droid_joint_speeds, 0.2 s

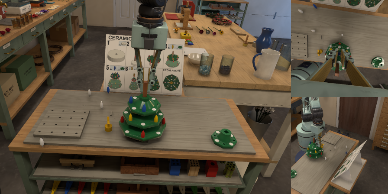R joints 42 15 111 0 54 -42, 489 -417 193, 0 0 -100, -1 -100 0, 13. Torso joints 5. Camera -282 -390 613, 85 -3 -52, 0 -100 6

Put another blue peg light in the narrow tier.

[-0.01, 0.01, 0.04, 0.00, -0.05, 0.01, 0.95, 0.000]
